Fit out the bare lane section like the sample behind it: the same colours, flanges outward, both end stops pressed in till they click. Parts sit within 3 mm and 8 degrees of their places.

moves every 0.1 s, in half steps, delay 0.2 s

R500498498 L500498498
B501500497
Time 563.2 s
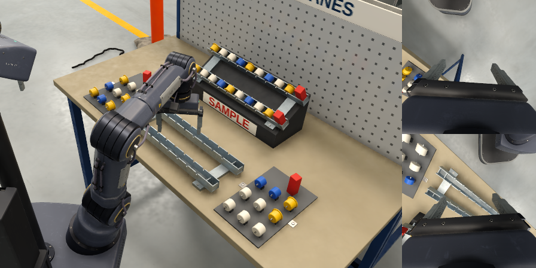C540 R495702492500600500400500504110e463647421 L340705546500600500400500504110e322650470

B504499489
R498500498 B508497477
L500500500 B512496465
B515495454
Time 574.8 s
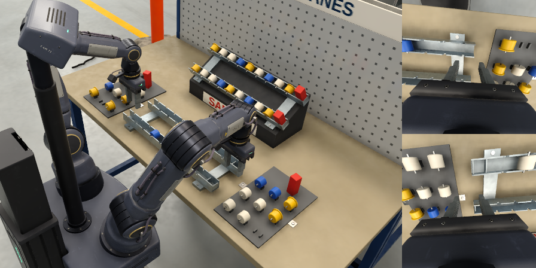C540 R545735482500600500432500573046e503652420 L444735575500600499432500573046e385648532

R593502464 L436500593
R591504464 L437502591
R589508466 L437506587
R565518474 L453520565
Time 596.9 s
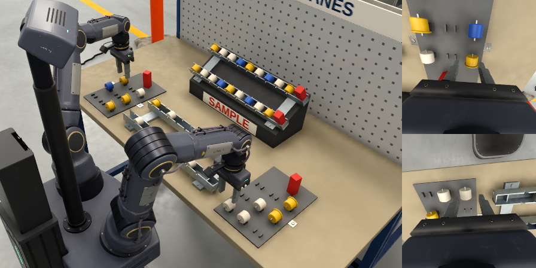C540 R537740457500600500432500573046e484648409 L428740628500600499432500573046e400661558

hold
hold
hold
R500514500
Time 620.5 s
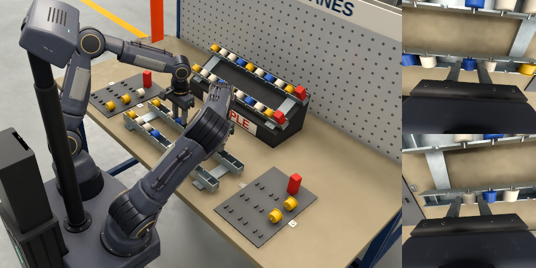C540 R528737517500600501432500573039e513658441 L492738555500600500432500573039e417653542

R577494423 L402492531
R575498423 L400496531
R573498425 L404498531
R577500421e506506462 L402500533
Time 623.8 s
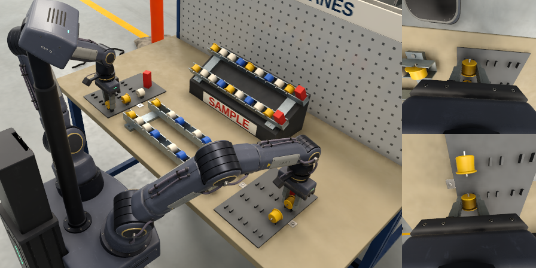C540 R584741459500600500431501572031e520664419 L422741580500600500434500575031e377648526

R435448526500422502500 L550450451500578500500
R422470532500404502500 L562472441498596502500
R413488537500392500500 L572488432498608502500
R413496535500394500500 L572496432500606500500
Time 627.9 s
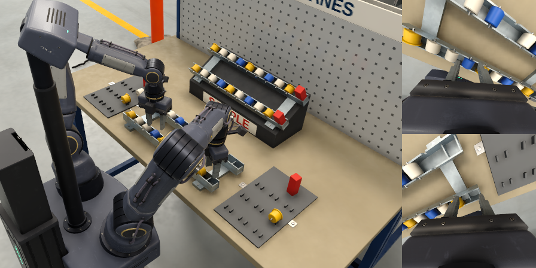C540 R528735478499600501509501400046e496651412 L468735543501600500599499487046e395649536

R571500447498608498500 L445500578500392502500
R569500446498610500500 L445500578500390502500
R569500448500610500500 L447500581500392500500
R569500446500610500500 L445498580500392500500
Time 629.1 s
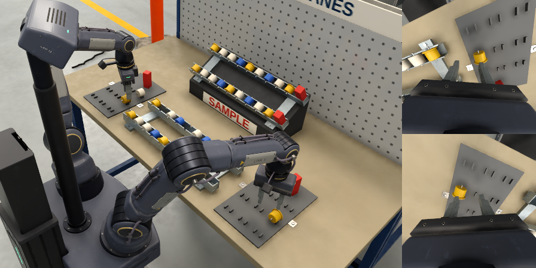C540 R569737448500600500416500554046e505655411 L437736590501600500452500588046e388649536

hold
R498500500500502500500
hold
R498500500 L500500498
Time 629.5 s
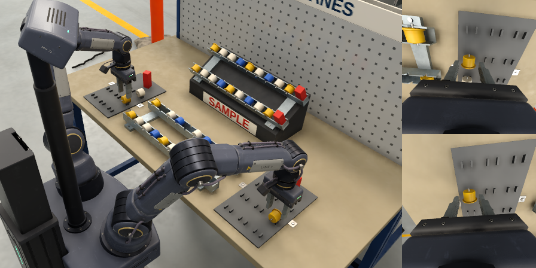C540 R571740446500600500432500574046e506656411 L435740593500600500432499573046e390650537

R498512502 L498514498
R498528502 L498530498
R498538500 L496538499
R498534498 L498536500
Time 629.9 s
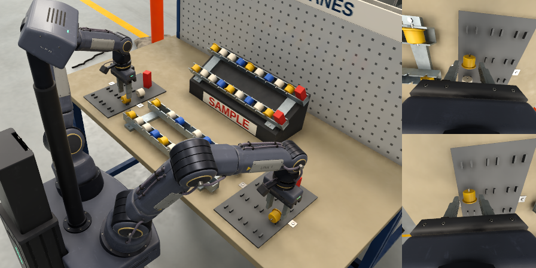C540 R571743446499600500432500573046e507657411 L435743593500600500432499573046e390650538

R496522499 L498522498
R498508500500500498500 L498508498
L498498500500500498500
R498496498500500500460 L498498500500500498460
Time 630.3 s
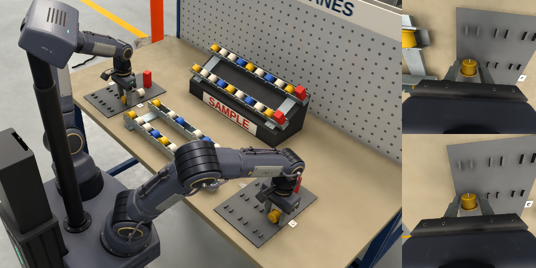C540 R571748447500600500432500573046e509657411 L435748593499600500432499573046e392651540

R498498500500500500460 L498498500500500500460
R498498500500500500460 L498500500500500500460
L500500500500500500460
R498498500500500500462 L498498500500500500468
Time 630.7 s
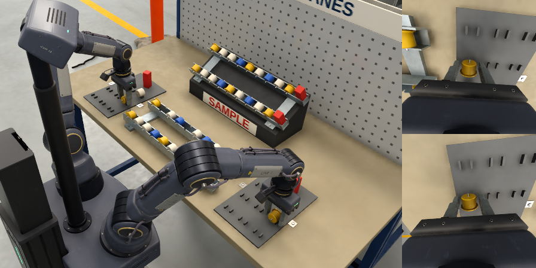C540 R571748446500600500432500573045e509657411 L435748593500600500432500573037e392651540

hold
R498494500 L498494498
R498470498 L500468498
R498444502 L505438497
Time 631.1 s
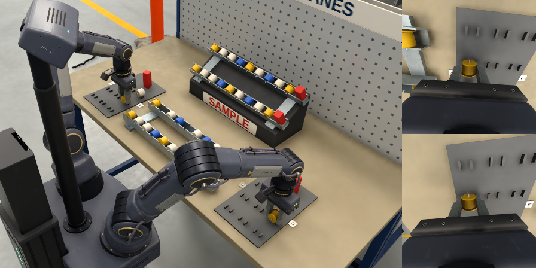C540 R571748446500600500432500573031e509657411 L435748593500600500432500573031e392651540

R487428520 L523424481
R473430542 L548432463
R461450565 L573456447
R453474580 L584480441
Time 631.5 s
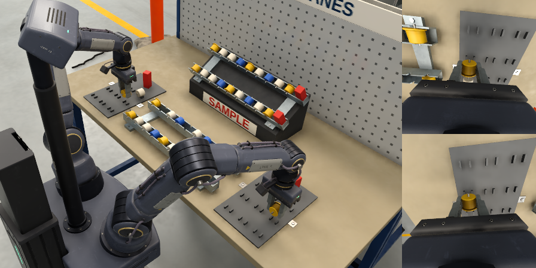C540 R569737449500600500432500573031e504655412 L438736590500600500432500573031e389649536

R448492585 L591494438
R446496585 L589496437
R444498586 L591498436
R448500585e523508520 L589500437
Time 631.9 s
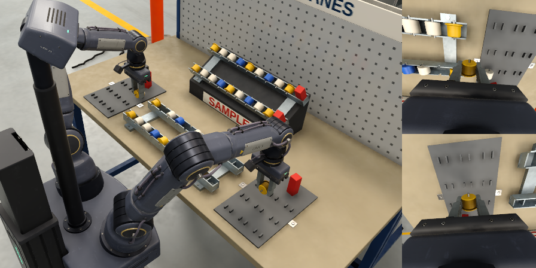C540 R559732468500600499432500573031e504654415 L458732577499600500432499573031e395649537

R448500585 L589500435
R448498585 L587500435
R444496586 L589500435
R444498586 L589500435
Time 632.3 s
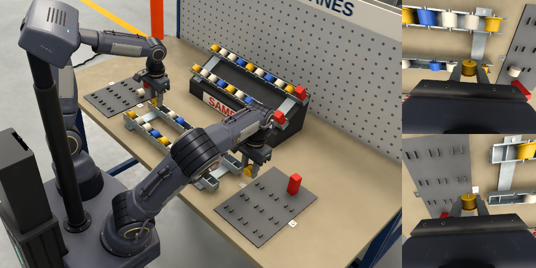C540 R549732486500600500432500573031e509655421 L477732563499600500432499573031e406650538

R446504586 L591502436
R450508583 L587506439
R461518565 L566518452
R474526538 L542526466
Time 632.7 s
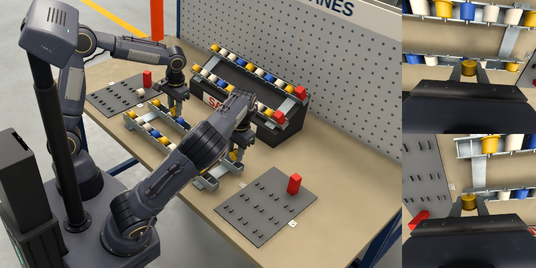C540 R538733503500600499432500573031e514658431 L495733550499600500432499573031e421653537

R487518516 L517518482
L505506493
hold
hold
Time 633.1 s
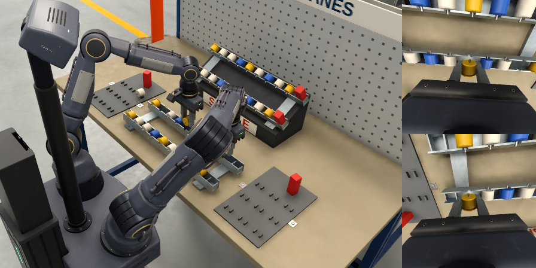C540 R535737509500600500432500573031e515659435 L501737546500600500432499573031e427654537

R498514498 L496514499
R498530500 L496530499
R498540500 L496540499
R500538502500500500514 L498538500500500500514
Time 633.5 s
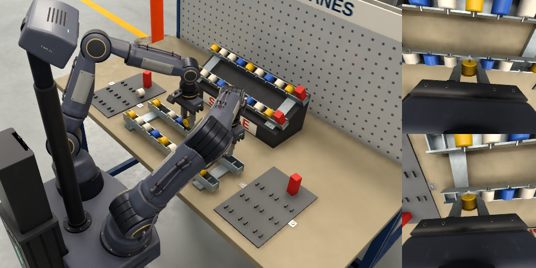C540 R535740509500600500432500573031e516660436 L501740546500600500432500573031e428655537

R498524500500500500508 L498524500500500500508
hold
R498498498
hold
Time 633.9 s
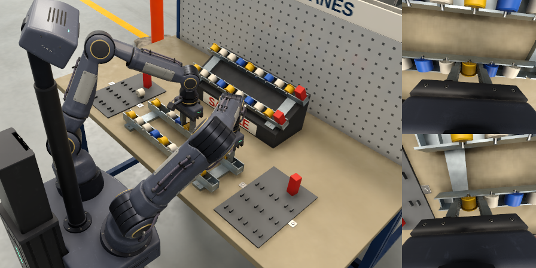C540 R535745509500600500432500573045e518661437 L501745546499600500432500573045e429656538

hold
R498494500 L498494500
R498468500 L496464499
R500440498e492494489 L491438507500500498507
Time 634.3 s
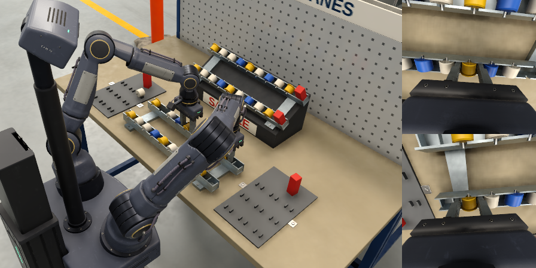C540 R535745509500600500432500573039e517661437 L501744546499600500432500573039e429656538

R516422490 L466442537
R538426478500504500509 L438470569
R565444464 L421490589
R580472454500506500500 L419498590
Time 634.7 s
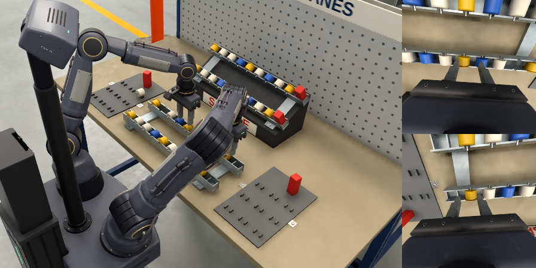C540 R540730506500600500433500574039e515659433 L493735555501600500432500573046e421653538

R589488447500506500500 L418500592
R590494446500506500500 L419500590
R589498447 L419500588
R587500449500504498500 L419500586
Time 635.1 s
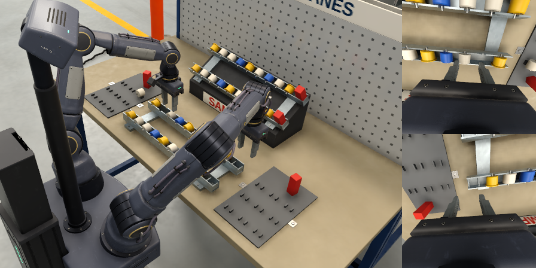C540 R557727497499600500436499577048e517660430 L479735572501600500432500573046e410652542

R589500447498506498500 L419498590
R589498447498506498500e535528497 L419498588
R591498448500506500500 L421500589
R587502451500506500500 L424506583
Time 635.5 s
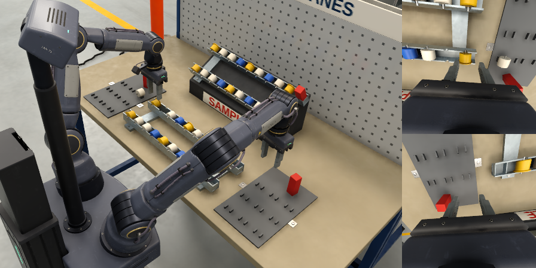C540 R577727485500600500439500579048e522664428 L461735593501600500432501573046e403653545

R571508459 L437520567
R547512473500502498500 L457530544
R523508483500502498500 L478522521
R507502493 L491508507
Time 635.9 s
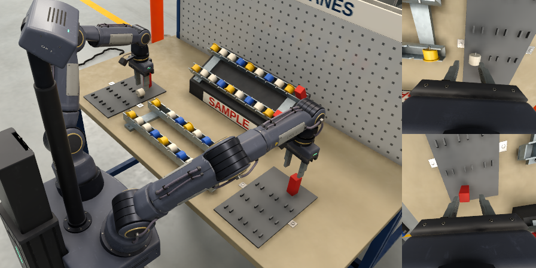C540 R590729478499600500440500580048e528670429 L450739605500600500432500573046e401655548

hold
R498498500
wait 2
L500500498
hold
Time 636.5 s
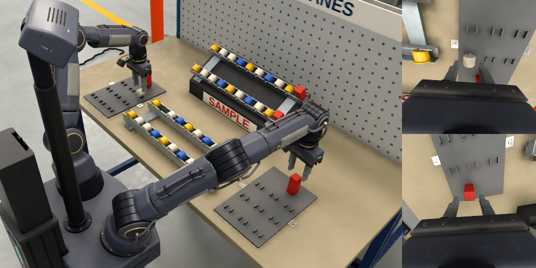C540 R591729477500600500441500581048e528671429 L450740606500600500432500573046e401655549

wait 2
R498516500500502500500 L498512498
R496532499 L496528497
R496544499500502500500 L496538499
R498538500 L496534499
R498524498 L498520500
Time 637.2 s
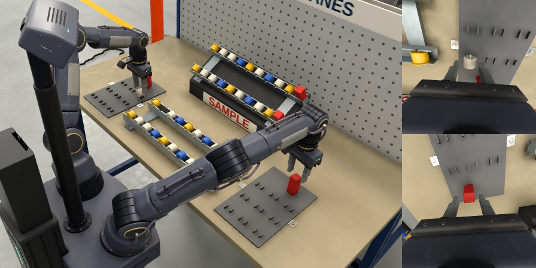C540 R591734477500600500442500581048e529671429 L449744606500600500432500573046e402656550

L498506500
hold
R498498500500500500460 L498498500500500500460
R498498500500500500460 L498498500500500500460
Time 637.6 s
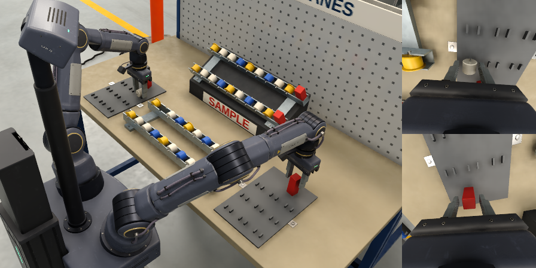C540 R591738477500600500442500582048e529672428 L449748606500600500432500573046e403656551

R498498500500500500460 L498500498500500500460
L498500498
L498498500500500500460
R498498500500500500467 L500498500500500500468
hold
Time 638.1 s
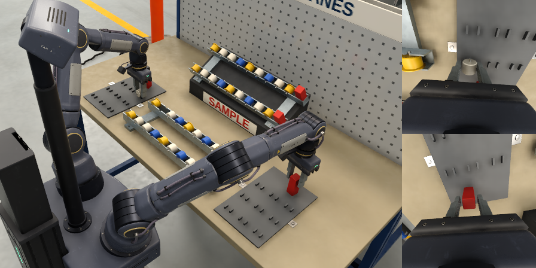C540 R591738477500600500442500582027e529672428 L449748606500600500432500573032e403656551

hold
R498496498 L498494498
R500482498 L498470498
R500464498 L501444496
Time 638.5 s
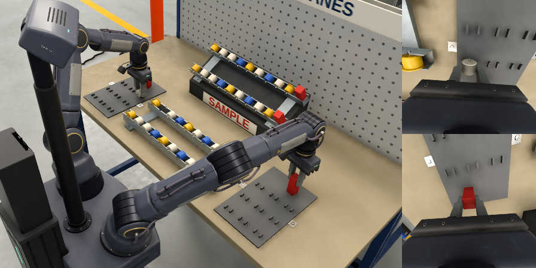C540 R591738477500600500442500581027e529672428 L449747606500600500432500573031e403656551

R498452500 L516432478
R498450500 L534436455
R498466500 L551458435
R498486498 L558480426
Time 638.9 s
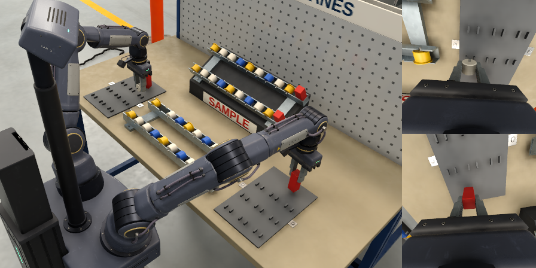C540 R591730477500600500442500582027e528671430 L453735601500600500432500573031e401654547

L563494423
L564496419
L563502421
L560508427
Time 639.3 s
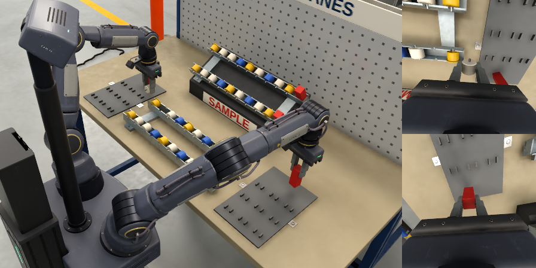C540 R591728477500600500442500581027e528670430 L466733586500600500432500573031e403652543

L547520445
L528528464
L511520483
hold
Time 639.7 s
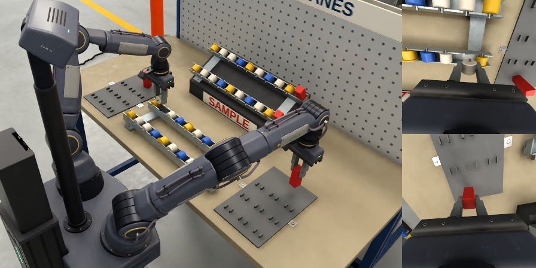C540 R591728477500600500442500582027e528670430 L476737574500600500432500573031e409652542

L498498500
R498498500
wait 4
L496498501
hold
hold
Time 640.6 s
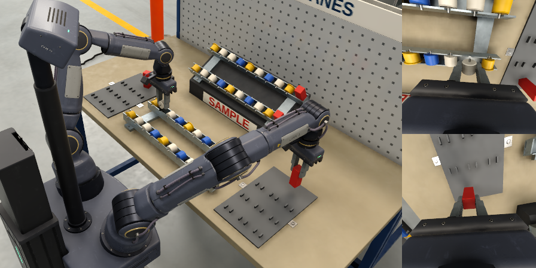C540 R591728477500600500442500582027e528670430 L476737573500600500432500573031e409652542

hold
L498512498
L498526498
L498536500
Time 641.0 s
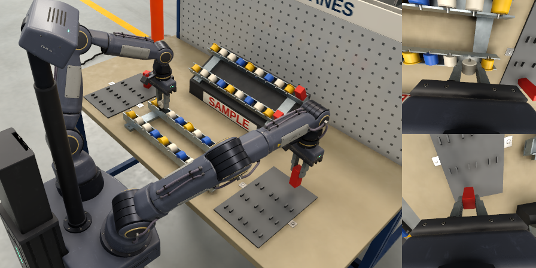C540 R591728477500600500442500582027e528670430 L476738573500600500432500573031e409652542

L496534501500500500515
L496522499500500500508
hold
hold
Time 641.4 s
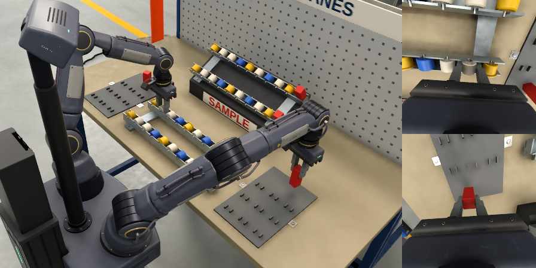C540 R591728477500600500442500582027e528670430 L476745573500600500432500573031e411653544

hold
hold
R496494501 L498494500
R485480506 L498468500
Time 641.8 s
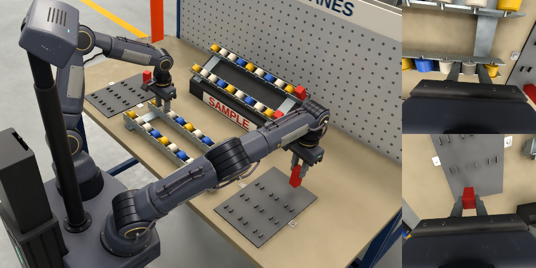C540 R591728477500600500442500582027e528670430 L476745573500600500432500573039e411653544

R470466511500498500500 L497438504
R446464520500494500500 L488420522500494498500
R429474529500494500500 L478424547500488500509
R419484536500494500500 L468448576500484500500
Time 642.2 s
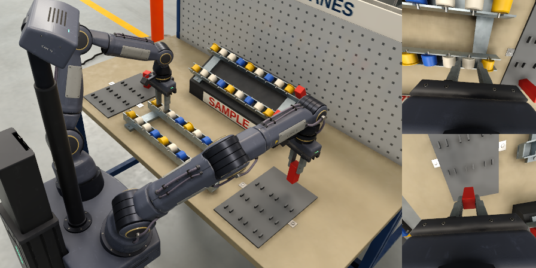C540 R584723480500600500440500580027e525667429 L475733576500600500430500571039e408652542

R419494538500494500500e473478490 L461474591500482500500
R417498539500494500500 L456492600500480500500
R417498537500494500500 L454498600500480500500
R417496535502494500500 L456500598500482500500
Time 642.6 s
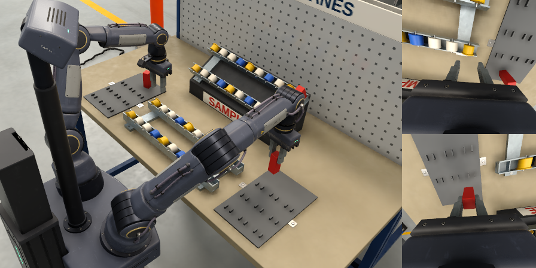C540 R567722488501600500437501578027e518662427 L467727595500600500421500562048e407653545

R417498535502494502500 L456500600502480500500
R417502535500494502500 L458500601502480500500
R424508534500494500500 L460502595502480500500
R444516523500496500500 L465508577500484500500
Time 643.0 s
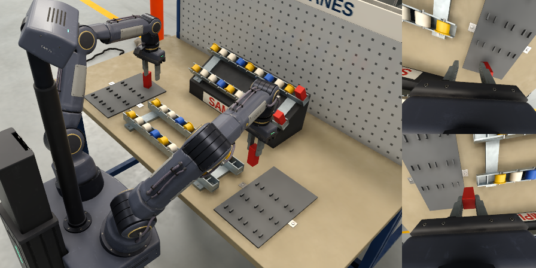C540 R553722495500600500434500575027e513658427 L460727614500600500414500551048e411659553

R468522513500496500500 L475510553500486500500
R485518504 L485508528
hold
hold
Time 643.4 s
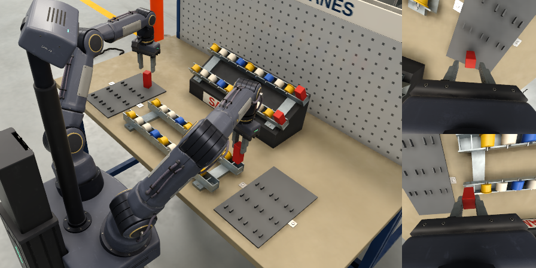C540 R544726499500600500432500573027e512657428 L454730626500600499410500543048e413665560

hold
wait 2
L500498498
L503498496
hold
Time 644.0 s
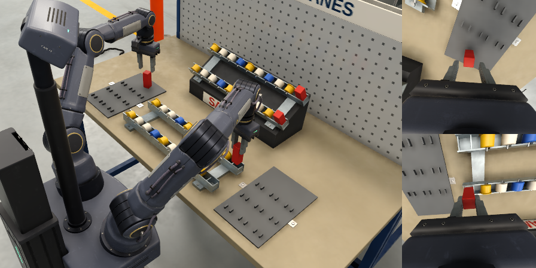C540 R544726499500600500432500573027e512657428 L455730626500600500410500543048e413664560

hold
hold
R498506500 L496514499
R500514500 L494530499500502500500
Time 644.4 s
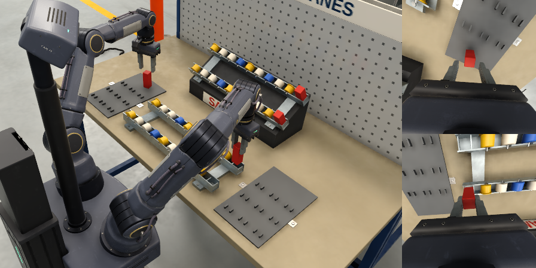C540 R544726499500600500432500573027e512657428 L455730626500600500410500543048e413664560

R500522500 L496540499
R500526498 L498536498
R498518498 L498522498
hold
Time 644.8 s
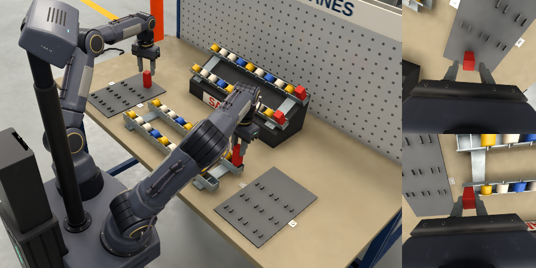C540 R545729499500600500432500573027e513657429 L455736626500600500410500544048e413665561

hold
L498498498502502500460
L498498498502502500460
L498498498500500500460
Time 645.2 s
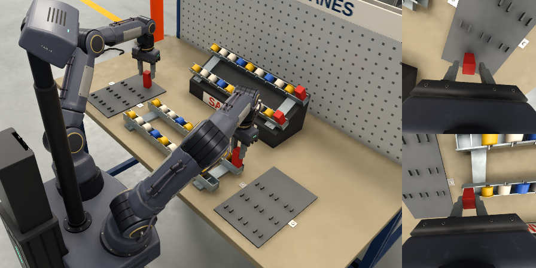C540 R545731499500600500432500573027e513658429 L454738626500600500410500544048e413665561

hold
hold
L500500500500500500464
hold
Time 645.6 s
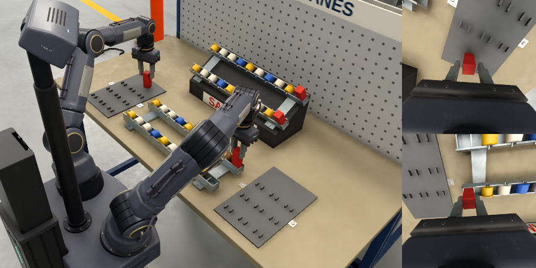C540 R545731499500600500432500573027e513658429 L454738626500600500410500544028e413665561

hold
R500500498 L498496498
R498508498 L498482498
R498516498 L498464498
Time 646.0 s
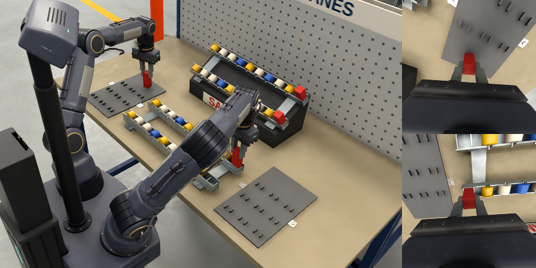C540 R545731499500600500432500573027e513658429 L454738626499600500410500544027e413665561

R498520498 L500450498
R498520498 L500450498
R498520498 L500466498
R498516498
